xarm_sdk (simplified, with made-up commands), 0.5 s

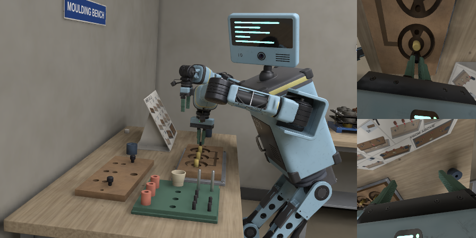R 421 -409 171, -1 1 -100, -37 -93 0, 110. L 380 -104 55, 1 0 -100, 91 -42 0, 10. Base. Camera 742 1669 519, -13 -97 -19, -99 12 6
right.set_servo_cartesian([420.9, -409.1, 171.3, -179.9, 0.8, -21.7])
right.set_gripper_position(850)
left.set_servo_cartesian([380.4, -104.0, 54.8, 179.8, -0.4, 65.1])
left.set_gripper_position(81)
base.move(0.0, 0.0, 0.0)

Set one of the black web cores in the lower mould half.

left.set_servo_cartesian([378.8, -103.7, 43.0, 179.8, -0.4, 65.1])
left.set_gripper_position(2)
